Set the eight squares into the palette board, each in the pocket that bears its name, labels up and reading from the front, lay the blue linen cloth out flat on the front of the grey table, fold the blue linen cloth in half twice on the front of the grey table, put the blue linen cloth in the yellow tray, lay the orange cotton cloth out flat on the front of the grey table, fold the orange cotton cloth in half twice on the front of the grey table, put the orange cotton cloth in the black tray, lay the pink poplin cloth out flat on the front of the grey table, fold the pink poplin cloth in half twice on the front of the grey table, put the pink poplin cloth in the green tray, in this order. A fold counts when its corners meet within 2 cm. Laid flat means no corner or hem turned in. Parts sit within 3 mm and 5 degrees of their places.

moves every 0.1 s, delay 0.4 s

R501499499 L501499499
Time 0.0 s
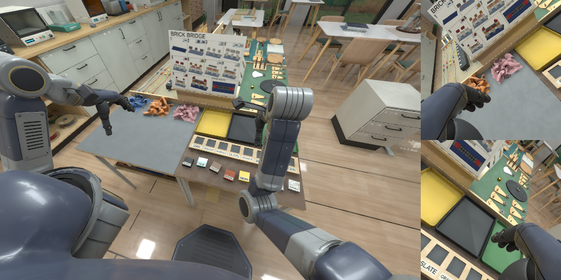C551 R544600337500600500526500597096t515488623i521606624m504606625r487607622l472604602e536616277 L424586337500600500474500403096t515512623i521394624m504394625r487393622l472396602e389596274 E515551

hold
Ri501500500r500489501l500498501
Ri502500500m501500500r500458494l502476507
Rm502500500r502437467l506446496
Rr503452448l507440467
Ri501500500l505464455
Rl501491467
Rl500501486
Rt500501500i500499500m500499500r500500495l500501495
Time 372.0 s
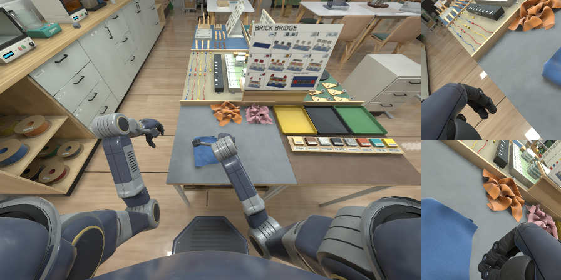C555 R513645337500600505517495598000t515545624i524550625m506551625r490542557l478541552e543632249 L441625338499600500480500402055t515488624i524418625m506418625r490460566l479460559e445629263 E500554

R489502502499483500500r500500502
R489502502499482500500
R489502503500482501500
R490502503499483501500
R490501503499483500500
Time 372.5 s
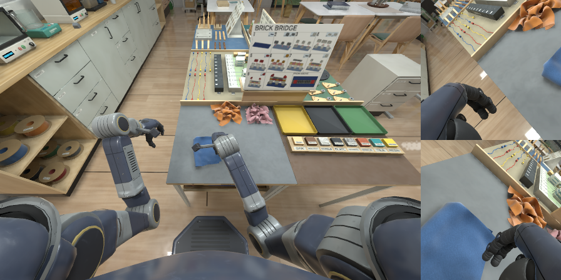C555 R507647339501600503489497599029t515525625i524568626m506569625r490540566l478539559e543632250 L441625338499600500480500402055t515488624i524418625m506418625r490460566l479460559e445629262 E500554

R490501503500483500500
R490505502500485500500
R491510501499488500500
R494515500499493500500
R497518500
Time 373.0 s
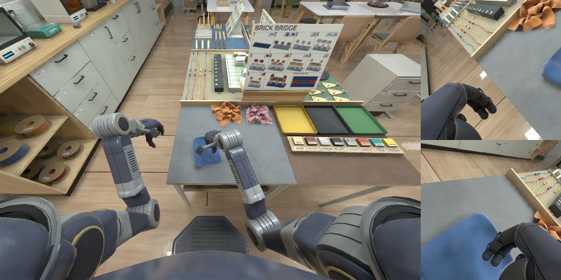C555 R501648341500600502457498590030t515525625i524569626m506569625r490540566l478539560e542631253 L441625338499600500480500402055t515488624i524418625m506418625r490460566l479460559e445629262 E500554

R499516499
R500510498
R500504499
hold
hold
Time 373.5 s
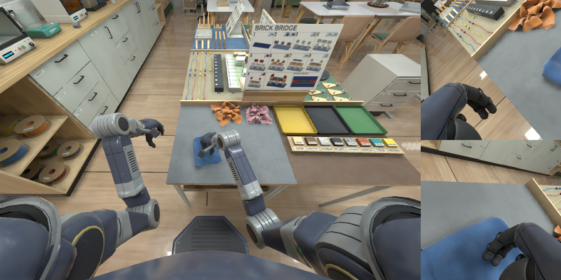C555 R497655341500600500444500583030t515525625i524569626m506569625r490540566l478539560e542630255 L441625338499600500480500402055t515488624i524418625m506418625r490460566l479460559e445629262 E500554

R502501497500501500500
R503500494500502500500i499501500
R504500491500503500500t500499500
R505499488500504500500
R505499487500505500500
R506499487500505500500i501500500
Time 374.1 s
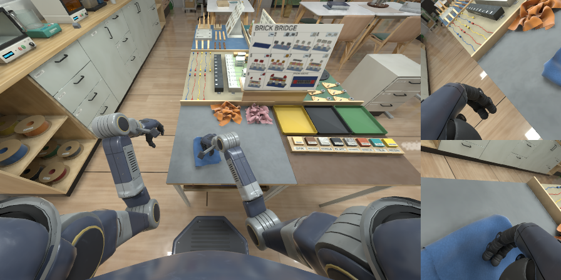C555 R497657341499600501444499583029t515525624i524569626m506569625r490540566l478539560e543631254 L441625338499600500480500402055t515488624i524418625m506418625r490460566l479460559e445629263 E500554

R506499488500505500500
R507500488500505500500
R507500488500505500500
R507500488500505500500
R507501487500505500500
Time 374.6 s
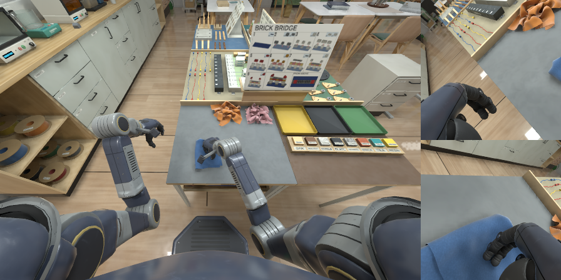C555 R500656336499600501451499587030t515524624i523570626m506569625r490540566l478539560e546632248 L441625338499600500480500402055t515488624i524418625m506418625r490460566l479460559e445629262 E500554

R507501487500505500500
R507501487500505500500
R507501486500505500500
R507501486500505500500
R506501486500505500500
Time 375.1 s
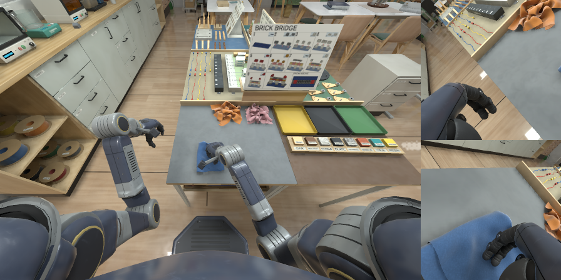C555 R503657329499600501460499591030t515525624i524570626m506569625r490540566l478539560e550633242 L441625338499600500480500402055t515488624i524418625m506418625r490460566l479460559e445629263 E500554

R506500486500505500500
R507500485500505500500
R506500486500505500500
R506500487500505500500t500498501
R507500487500505500500
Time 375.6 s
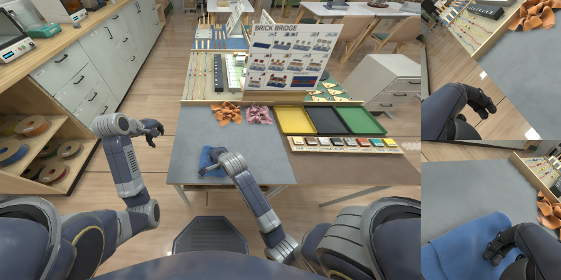C555 R507657322499600501469499595029t515525624i524570626m506569625r490540566l478539560e555632236 L441625338499600500480500402055t515488624i524418625m506418625r490460566l479460559e445629263 E500554

R507500487500505500500
R506500488500504499500t500498500
R505501489500503499500
R503501493500503500500
R502501495
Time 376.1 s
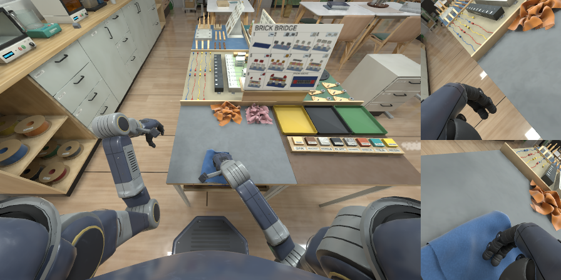C555 R510656315499600501478499598030t515525625i524570626m506569625r490540566l478539560e561631230 L441625338499600500480500402055t515488624i524418625m506418625r490460566l479460559e445629263 E500554

hold
R500501499500500500500
hold
hold
R500496499t500489500i500508500m500508500
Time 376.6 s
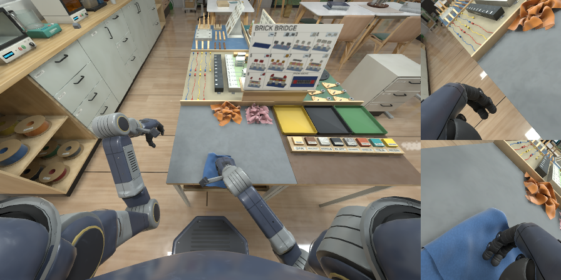C555 R512657311500600501484499599030t515525624i524570626m506569625r490540566l478539560e564630227 L441625338499600500480500402055t515488624i524418625m506418625r490460566l479460559e445629263 E500554

R500491499t500485499i500509500m500510500
R500484496t500489499
R502481492502500500500t500498500
R504486486507499501500
R506493481513498503500t500503501e536486474
R507497477516497503500t500502500
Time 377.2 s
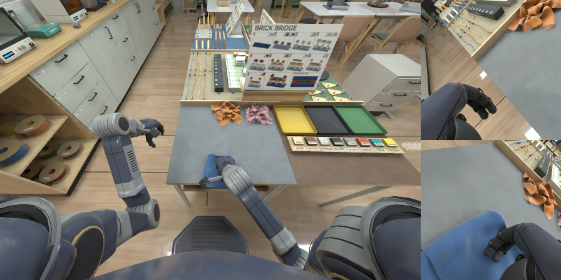C555 R512654310500600501484499599050t515513624i524577626m506577625r490540566l478539560e564631227 L441625338499600500480500402055t515488624i524418625m506418625r490460566l479460559e445629263 E500554

R507498474516497503500
R506498473516497504500
R506499474516497504500
R506502478516497503500
R505506483515498503500e516472478
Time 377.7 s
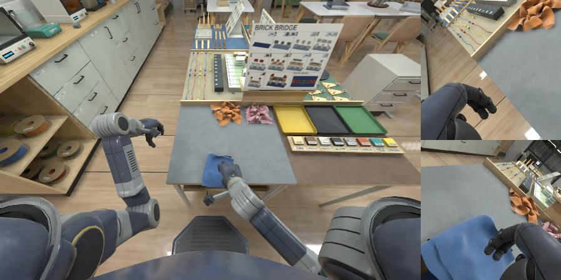C555 R515648302496598521481479596050t515514624i524579626m506579625r490540566l478539560e577625217 L441625338499600500480500402055t515488624i524418625m506418625r490460566l479460559e445629263 E500554

R503514487515499504500
R502521491515499504500
R501523496514499504500
R500520501513500503500
R499514503509500502500
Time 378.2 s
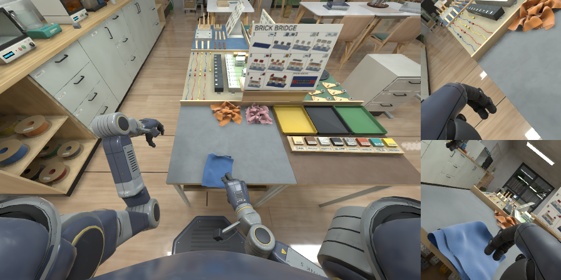C554 R518649292489587548479451585050t515515624i524579626m506579625r490540566l478539560e593607202 L441625339499600500480500402055t515488624i524418625m506418625r490460566l479460559e445629263 E500554

R500509502505500502500
R500505501503500501500
hold
hold
hold
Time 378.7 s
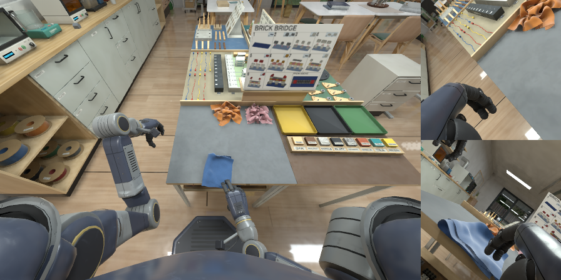C555 R517660291483574565482433572050t515515624i524579626m506579625r490540566l478539560e596609207 L441625339499600500480500402055t515488624i524418625m506418625r490460566l479460559e445629263 E500554

R499500502
R499501504
R498502506
R498501506
R498500506
R498500507
